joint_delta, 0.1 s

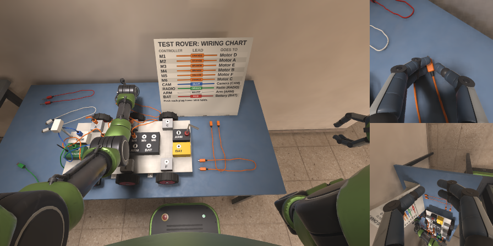R joints 70 15 119 66 -100 143, 375 -558 1086, 41 19 -89, -91 -4 -42, 24, tips 0 -22 145, 12 20 147, -12 20 146. L joints 3 32 47 -3 -37 116, 755 343 819, 29 63 -72, 71 -65 -28, 8, tips 0 14 145, 12 -10 146, -12 -14 147. Torso joints 658. Base. Head -1 60. Camera 100 -3 1647, 50 -1 -87, -3 -100 0

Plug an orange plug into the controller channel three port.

R499500500499500500499t500500500i500500500m500500500 L500501496500501500497t500499500i500505500m500503499 B500500500
